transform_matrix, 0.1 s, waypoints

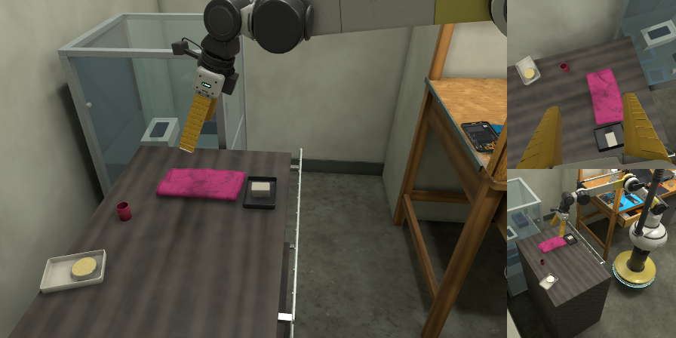R 224 803 181, 2 35 -94, 100 -5 0, 111. Camera -470 580 594, 81 12 -58, 13 -99 -2
matrix: 0.049 0.999 0.023 0.224 0.937 -0.054 0.346 0.803 0.347 0.004 -0.938 0.181; gripper: 0.111

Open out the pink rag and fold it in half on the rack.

done
